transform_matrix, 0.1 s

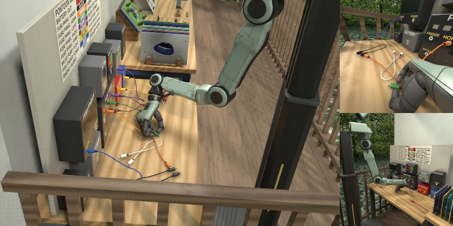R 447 26 -1, -42 24 -88, 50 86 0, 11, tips 22 35 129, 23 78 131, 8 53 90, -14 48 79. Base. Camera 80 1264 964, 20 -82 -54, -96 -28 6
matrix: -0.757 0.504 -0.415 0.447 0.444 0.863 0.240 0.026 0.479 -0.002 -0.878 -0.001; gripper: 0.011; thumb: 0.022 0.035 0.129; index: 0.023 0.078 0.131; middle: 0.008 0.053 0.090; ring: -0.014 0.048 0.079
base: 0.000 0.000 0.000

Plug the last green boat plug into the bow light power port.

matrix: -0.756 0.504 -0.417 0.446 0.443 0.864 0.240 0.027 0.481 -0.003 -0.877 -0.003; gripper: 0.005; thumb: 0.022 0.039 0.129; index: 0.023 0.073 0.131; ring: -0.014 0.048 0.080
